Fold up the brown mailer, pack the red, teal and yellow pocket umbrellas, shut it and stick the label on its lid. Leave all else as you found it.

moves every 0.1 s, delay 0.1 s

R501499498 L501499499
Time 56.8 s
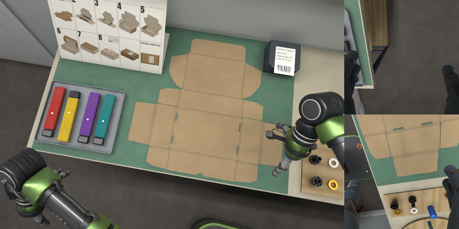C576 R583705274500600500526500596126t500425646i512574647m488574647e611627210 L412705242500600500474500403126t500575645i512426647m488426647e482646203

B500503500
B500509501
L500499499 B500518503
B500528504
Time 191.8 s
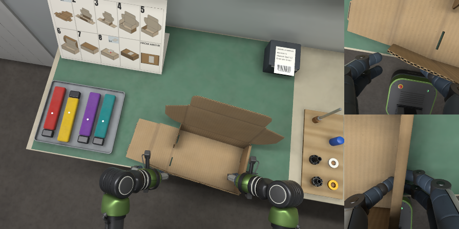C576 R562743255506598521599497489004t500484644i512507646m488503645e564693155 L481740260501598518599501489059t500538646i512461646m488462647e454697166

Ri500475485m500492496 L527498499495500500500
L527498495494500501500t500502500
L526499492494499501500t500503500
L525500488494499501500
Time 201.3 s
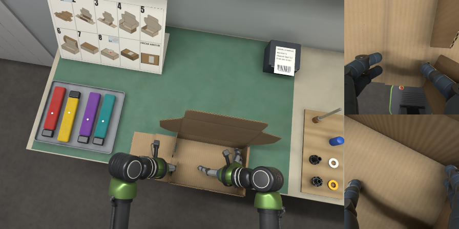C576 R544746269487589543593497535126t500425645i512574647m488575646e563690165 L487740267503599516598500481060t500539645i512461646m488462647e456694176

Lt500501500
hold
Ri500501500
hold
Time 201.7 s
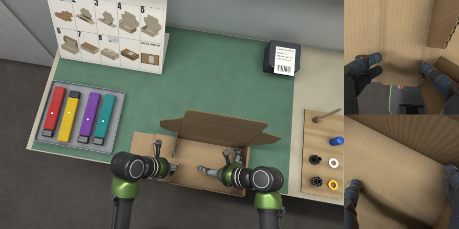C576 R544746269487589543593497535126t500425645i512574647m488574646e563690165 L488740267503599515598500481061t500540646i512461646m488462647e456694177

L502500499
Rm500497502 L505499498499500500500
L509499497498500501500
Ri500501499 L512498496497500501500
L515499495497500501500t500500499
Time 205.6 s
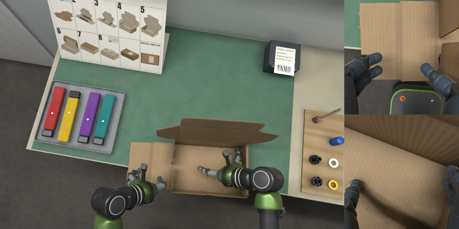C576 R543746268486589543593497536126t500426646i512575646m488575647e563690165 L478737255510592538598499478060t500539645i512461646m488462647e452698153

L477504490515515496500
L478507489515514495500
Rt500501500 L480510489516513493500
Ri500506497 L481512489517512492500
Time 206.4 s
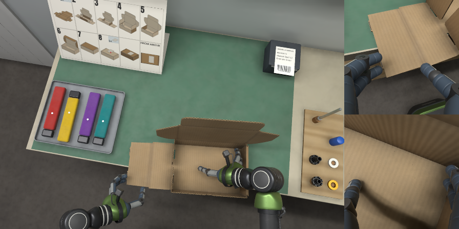C576 R544746269486589543593497536126t500425646i512575646m488574646e563690165 L464743249538569561586498449060t500539645i512461646m488462647e455698142

Rt500501500i500505498 L486518493518503491500
Rt500500501 L488520496518499490500
Rt500500501 L490522501518496489500
Rt500501500i500505498 L491521505517494490500
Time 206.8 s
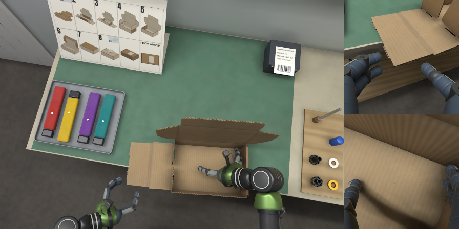C576 R544746269487589543593497536126t500425646i512575646m488574646e563690165 L459748246548550572583500444060t500539645i512461646m488462647e456698143

Rt500500499 L494516513514492492500
Ri500505498 L497510520510490495500
L500505522507491497500
L501502519504492498500
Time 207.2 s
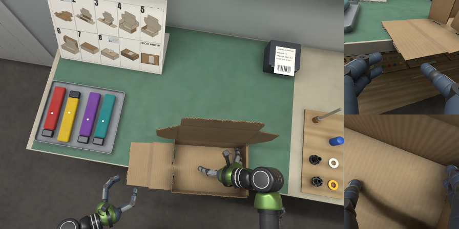C576 R544746269487589543593496536126t500425645i512575647m488574647e563690165 L456754250547532583587500451060t500539645i512461646m488462647e454698146

Ri500504498 L501501512
Rt500501501 L500500506501498499500
Rm500499501
hold
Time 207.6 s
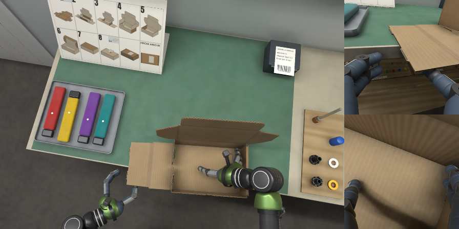C576 R544746269487589543593496536126t500425645i512575646m488574647e563690165 L456754256541528587590500457060t500539645i512461646m488462647e453698148

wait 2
Ri500503498
hold
Ri500503499m500499500 L501499500
hold
Ri500502500
Ri500501499
Ri500501499
hold
Ri500501500 Lt500496500i500504500m500504500
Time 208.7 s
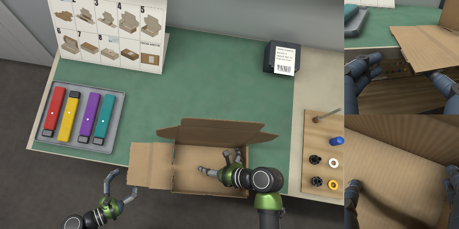C576 R544746269487589543593496536126t500425645i512575646m488573647e563690165 L456754256542527587590500457060t500539645i512461646m488462647e453698148

Ri500500501m500500499 L503496499t500488500i500512500m500512500
Rm500500499 L506492499t500488500i500512500m500512500
Rm500501500 L507485499499501501500t500497500i500502500m500502500
Rm500501500 L507479500497502502500t500490497i500508498m500508498
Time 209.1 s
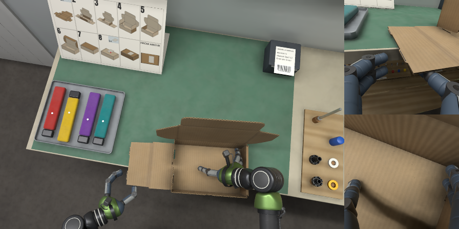C576 R544746269487589543593496536126t500425645i512575646m488573646e563690165 L457753256542527587590500457040t500529645i512471647m488472647e453698147

Ri500499500 L506472503494503502500t500482494i500514496m500514496
L506468506492504502500t500480494i500516496m500516496
L506467510490504500500t500488497i500511498
L508469513489505499500t500514505i500492503m500492503
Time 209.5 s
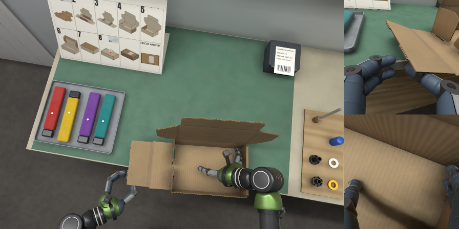C576 R544746269487589543593496535126t500425645i512575646m488574647e563690165 L460744257544535583589499454010t500512640i512484643m488485643e455698145

Ri500498500 L511470514488504497500t500521507
Rt500502500 L516471514487504496500t500521506
L519472513486504496500t500513502
Ri500501500 L521473512485503496500
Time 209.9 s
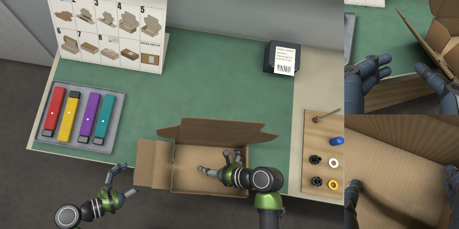C576 R544746269487589543593496535126t500425645i512573646m488574646e563690165 L464734261549545575586489450038t500531647i512476646m488476646e453698148

Rt500502501 L522474512485503496500t500502500
L523476511484502496500t500498500
Rm500500501 L526479510484501496500t500496499
L528481509484500496500t500495499
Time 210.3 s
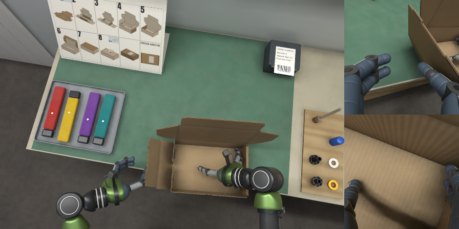C576 R544746269487589543593496535126t500425645i512574646m488574646e563690165 L471726265553555564584477451041t500534647i512475646m488476646e451698154

L530484508485500496500t500495499
Rt500502501 L531485507485499496500t500495499
Rm500499500 L531489506486499497500t500496499
L529492505488499498500
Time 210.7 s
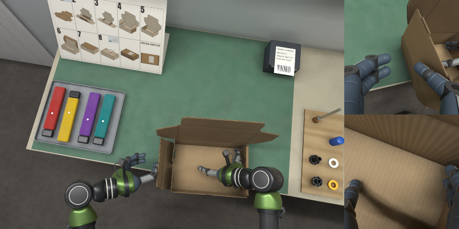C576 R544746269487589543593496535126t500425645i512574646m488574647e563690165 L481721267555564554583465457035t500528646i512475646m488475646e450697160

Rt500502502 L524494503490499498500t500498500
L519495502492499499500
L512497501
Rt500502501
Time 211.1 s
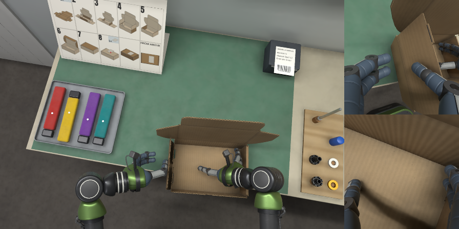C576 R544746269487589543593497536126t500425646i512574647m488574647e563690165 L489719268556569546583458462032t500524645i512475646m488475646e451697164

Lt500501500
Rt500502500m500499500 Lt500502500
hold
hold
Rm500499500 L503499499499499500500t500502501
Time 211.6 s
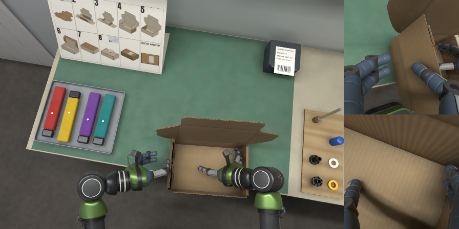C576 R544746269487589543593497536126t500425645i512574647m488574646e563690165 L490719269556569546583458462032t500525645i512475646m488475646e451697164

L506499499497499500500t500503501
L510499499495498500500
L513499499494498501500
L516500499492497501500
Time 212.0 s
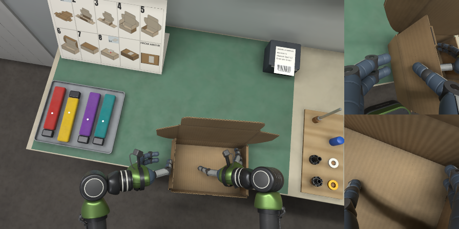C576 R544746269487589543593497536126t500425645i512574646m488574646e563690165 L492719268555571544583457465034t500526646i512475646m488475646e451697164

L518502499491496502500
L519505498490496503500
Rm500498501 L519507497489495504500
L517510497490494505500
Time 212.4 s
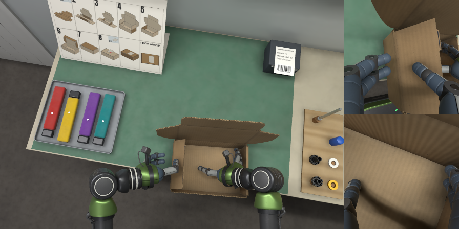C576 R544746269487589543593497536126t500425645i512574646m488574646e563690165 L497720268551577538586456473033t500526645i512475646m488476646e452697165

L515513497490493506500
L511515497492493508500
L508516498493493510500
L506515498495494512500
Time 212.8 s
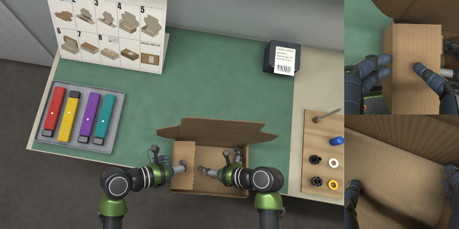C576 R544746269487589543593497536126t500425645i512574647m488574646e563690165 L501724267543584533591460485035t500527646i512475646m488475646e454697166

L504512498497496512500
L503510498499497511500t500499500
Rm500498501 L502507499500499509500t500498500
Ri500501500 L501505499t500497499
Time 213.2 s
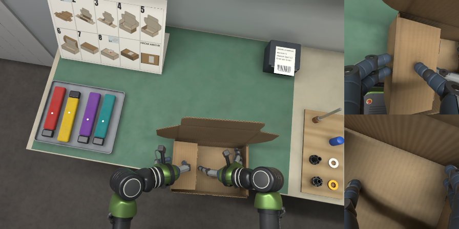C576 R544746269487589543593496536126t500425645i512574647m488574646e563690165 L502728266529590532596472491036t500529646i512475646m488475646e455697166

hold
Rt500503501 Lt500497499
Ri500501500 Lt500497500
Lt500497500
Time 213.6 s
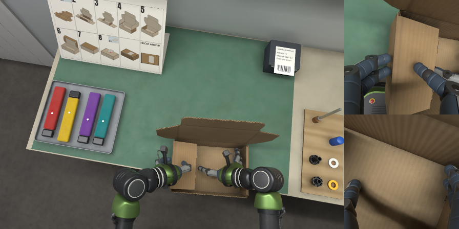C576 R544746269487589543593496535126t500425645i512574647m488574647e563690165 L503729266527591532596475491035t500528645i512475646m488475646e455697166

Lt500497500
Lt500497500
Rm500497501 L501502500500500501500
L501504500501500503500
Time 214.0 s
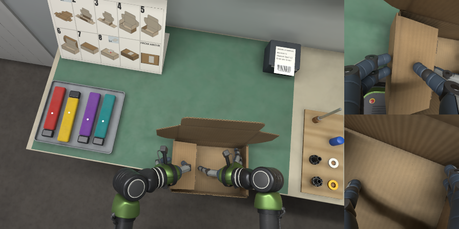C576 R544746269487589544593496535126t500425645i512574647m488574647e563690165 L503729266526591532596475491034t500527646i512475646m488475646e455697166

L502507500501500506500t500497499
Rt500503502 L502509499501500509500
Ri500502499 L503511499501500512500
L503513499501500514500
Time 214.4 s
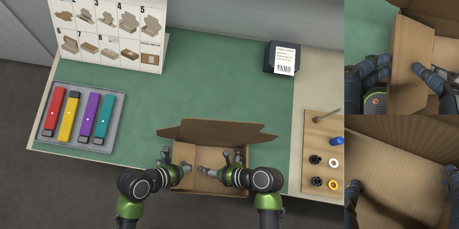C576 R544746269487589544593496535126t500425646i512574647m488574647e563690165 L503731266520592533598482491032t500525645i512475646m488475646e456696166

L504515500501500515500
L504516500501500515500t500500501
Rt500503501 L504516499501500516500t500501501
L503516499501500516500
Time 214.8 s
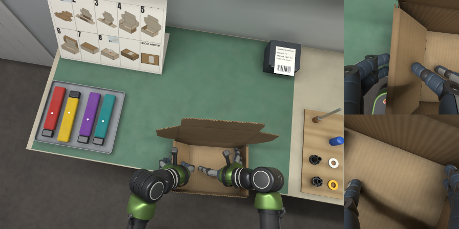C576 R544746269487589543593497535126t500425646i512574647m488574647e563690165 L504736266505594535600499491032t500524645i512475646m488475647e458696167

Ri500502498 L502515499501500516500t500501500i500501500
L502515499501500514500t500501500
Rt500503501 L502513499501500512500
L501512499501500510500
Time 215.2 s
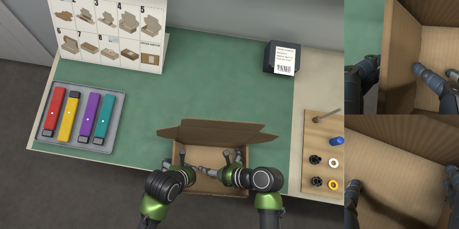C576 R544746269487589543593497535126t500425646i512574646m488574647e563690165 L504740266488593536598516491034t500526645i512474647m488474647e460696168

Ri500501500 L500509500501500507500i500502500
hold
Li500503500
hold
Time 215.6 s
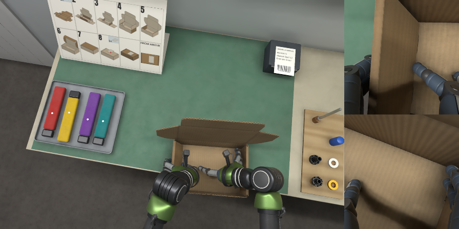C576 R544746269487589543593496535126t500425645i512575646m488574647e563690165 L504743266481591537597524491035t500526645i512474647m488475647e461696169

Lt500501501
Ri500500501
Lm500503500
Lt500499500i500501500m500505500
L498501500500500499500m500505500
L497500500499500498500t500494498i500505499m500502499
L497500501499500497500t500484495i500512497m500509497
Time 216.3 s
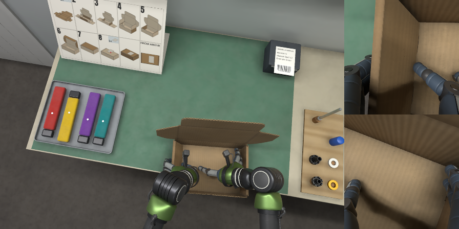C576 R544746269487589544593496535126t500425645i512574647m488574647e563690165 L504743266481591537597523491034t500527646i512474647m488477647e461696169

L497499501500500497500t500476490i500517494m500515494
L498498500500500496500t500478491i500517494m500517494
L498498500500500496500t500482493i500519494m500518494
Ri500500499 L499498500500500496500t500485494i500518494
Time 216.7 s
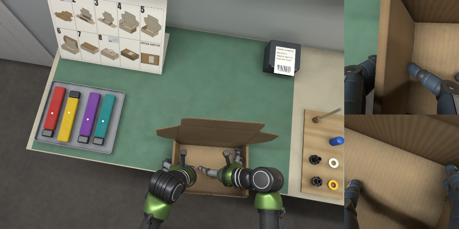C576 R544746269487589544593496535126t500425645i512574647m488574647e563690165 L503743266485592536598520491017t500516642i512480645m488482645e461696169

Ri500499499 L500498499500500497500t500486495i500517494m500516494
Rm500497502 Li500516494m500516494
Rt500503501 L502498499500500498500i500516494m500515494
Ri500501500m500496502 Lt500490497i500516494m500516494
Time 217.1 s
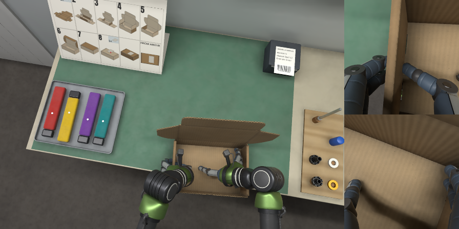C576 R544746269486589543593497536126t500425646i512573646m488575646e563690165 L502743267488593536598516491004t500508641i512486644m488488644e460696168

hold
Rt500502501
Li500517493m500516493
Rm500495502 Lt500490495
Rt500501500m500495501
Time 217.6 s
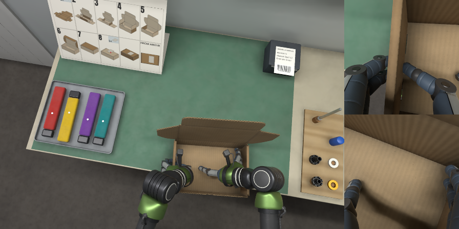C576 R544746269486589543593497536126t500426646i512574646m488575647e563690165 L502743266489593536598515491004t500508642i512487645m488488645e460696168

L502500499500501499500
L502502499500501497500
Rt500501501m500494502 L502504499500500496500
L502506499499500495500
L502507500499500496500
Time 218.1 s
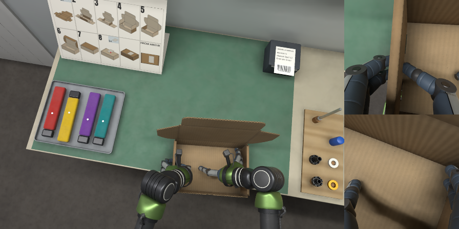C576 R544746269486589543593497536126t500425645i512574646m488575646e563690165 L502743266492593536599512491003t500508642i512487645m488488645e459696167

L502507500499500497500
hold
L502507499t500491496i500517492m500517492
Lt500487493i500514494m500514494
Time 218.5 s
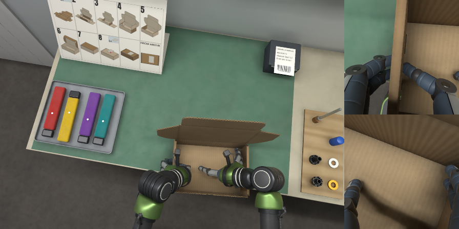C576 R544746269486589543593497536126t500426646i512574646m488575646e563690165 L502743267494593536599509491003t500508641i512487645m488488644e459696167

hold
hold
R500502499t500501500 L501505500
R500500500t500501500m500494503 L501503500
R500497500t500499500 L501500500
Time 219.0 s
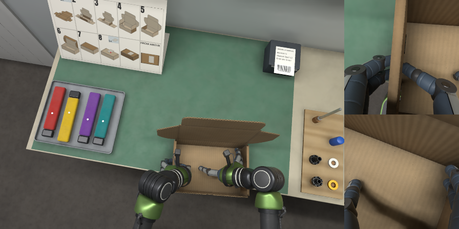C576 R544746269487589543593497536126t500425646i512574646m488574646e563690165 L502744267494593536599509491003t500507641i512487645m488487644e459696167

R500496500t500500501 L501498500
R500496500t500500501
Rt500501500
Rt500500499m500503498
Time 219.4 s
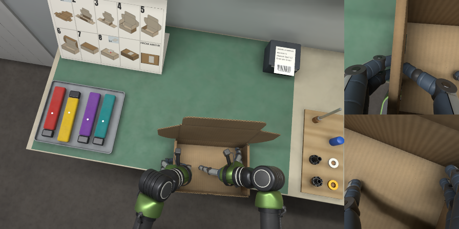C576 R544745269487589543593496536126t500425646i512574646m488569649e563690165 L502743267495594535599509491003t500508641i512487645m488488644e459696168

Rm500505498
hold
R500499499 L499499499
B503500500
B513500500
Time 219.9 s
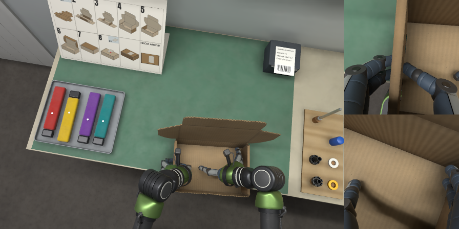C576 R544745269487589543593496536126t500425645i512574646m488574647e563690165 L502743267495594535599509491003t500508641i512487645m488488644e459696167

B526500500
B538500500
B545500499
L501501502 B547500499
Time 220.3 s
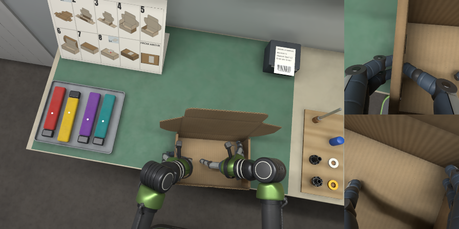C576 R546744278487589543593496536126t500425645i512574646m488574647e565690175 L504743275495593535599509491003t500508641i512487645m488488644e461696177

L501499499500500499500 B543500499
B534500500
B521500500
hold
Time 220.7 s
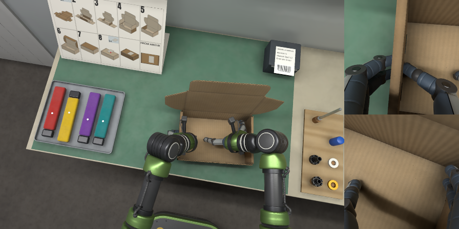C576 R550745297487590543593497536126t500425645i512574646m488574647e568690192 L509743294495594535599509491003t500508641i512487645m488488644e464696194

hold
hold
hold
hold
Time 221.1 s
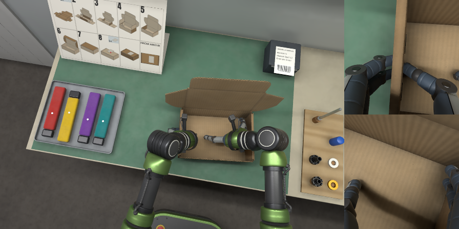C576 R550744297487589543593496536126t500425645i512574646m488574647e569690193 L509743295495593535599508491003t500508641i512487645m488488644e465696196

L500501502
hold
hold
hold
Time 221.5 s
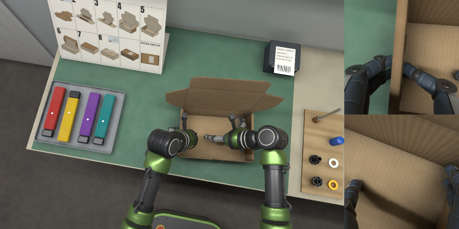C576 R551745298487589543593496536126t500425645i512574646m488574647e569690194 L509743296495594535599508491003t500508641i512487645m488488644e465696196

hold
hold
hold
R497494495
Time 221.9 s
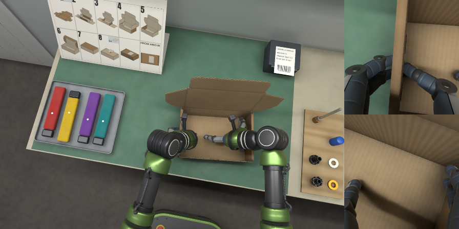C576 R551745298487589543593496536126t500425645i512574646m488574647e569690194 L509743295495594535599508491003t500508641i512487645m488488644e465696196

R494487491
R490478485
R489470482
R490461480
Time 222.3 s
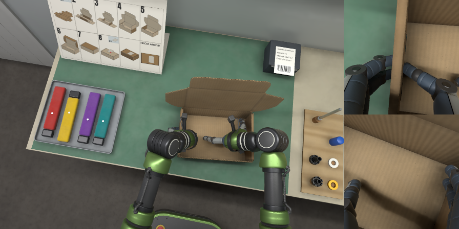C576 R549741296487589543593496536126t500425645i512574646m488574647e568691191 L509743296495594535599508491003t500508641i512487645m488488644e465696196

R493455479
R498452480500502499500
R505454480501504498500 L499499499
R515464480502508496500 L494499499
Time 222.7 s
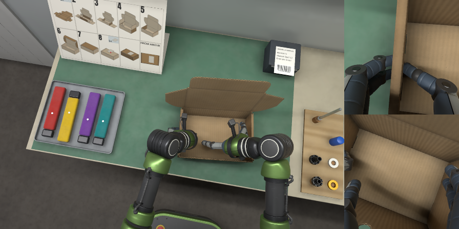C576 R546727289488589543594496535126t500425645i512574646m488574647e567693186 L509743295495594535599508491003t500508641i512487645m488488644e465696196

R524477479503512494500 L488498499
R529487480504514494500 L480498500
R529493482504514494500 L473498500
R525495485503512495500 L465499501
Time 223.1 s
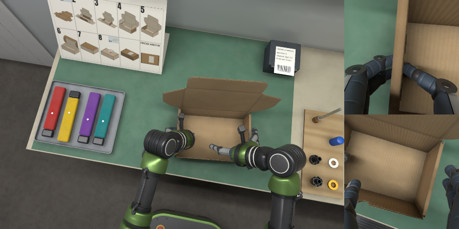C576 R553718282498588547597490524126t500425645i512574646m488574647e568695179 L505743296496594535599508491003t500508641i512488645m488488644e464696195

R519496489502510495500 L461500501
R512497493 L459499501
L458498502
L458498503
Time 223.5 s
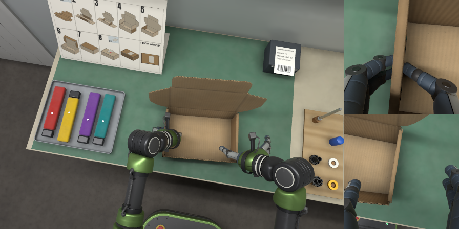C576 R560716278509587549598484511126t500425645i512574646m488574647e568696173 L493743296496594535599508491003t500508641i512488645m488488644e462697194

L459500503
L462500503
L467500502
L473499502
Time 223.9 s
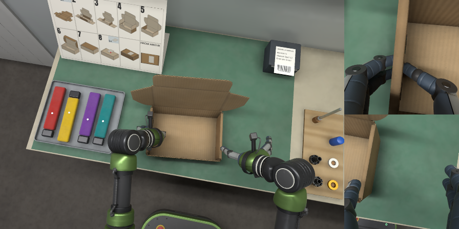C576 R561716278509587549598483511126t500425645i512574646m488574647e568696173 L479743298496594535599508491003t500508641i512488645m488488644e459697194

L479500501
L487500501
L493500500
hold
